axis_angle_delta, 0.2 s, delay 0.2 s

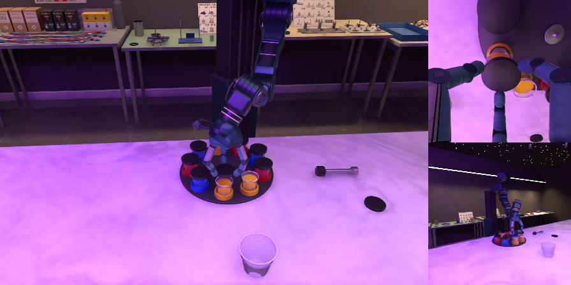R 339 -534 111, 0 -1 -100, 17 98 -1, 56, tips 0 -34 152, 33 19 152, -32 19 152. Base. Camera 855 -1058 671, -62 57 -54, 68 73 0

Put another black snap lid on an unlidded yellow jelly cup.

position: 0.1 -0.2 -2.2; gripper: 4.1; thumb: 0.0 0.2 -0.1; index: -0.3 -0.1 0.0; middle: 0.4 -0.2 -0.1
base: 0.0 0.0 0.0
